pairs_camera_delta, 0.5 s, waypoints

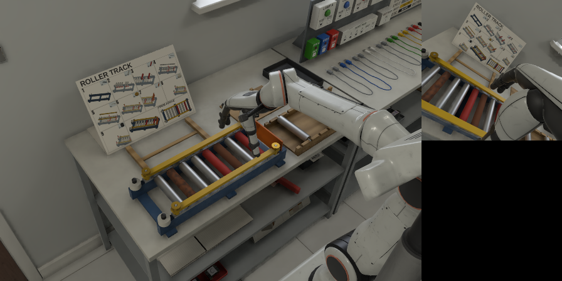R 89 -14 1220, 0 72 70, -56 -58 59, 136, tips 21 -15 175, 33 144 178, 9 147 178, -14 57 96, -30 55 86. Base. Camera 1106, 0 -72 -70

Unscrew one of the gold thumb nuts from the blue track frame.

position x=+18 y=+1 z=+22 rotation rx=+0.1 ry=+20.6 rz=+20.0 grip=-35 thumb thumb_x=+0 thumb_y=+14 thumb_z=+1 index index_x=+0 index_y=-25 index_z=+0 middle middle_x=+0 middle_y=-24 middle_z=+0 ring ring_x=+0 ring_y=+0 ring_z=-2 little little_x=+0 little_y=+0 little_z=-1 | base forward=+0 left=+0 turn_left=+0.0
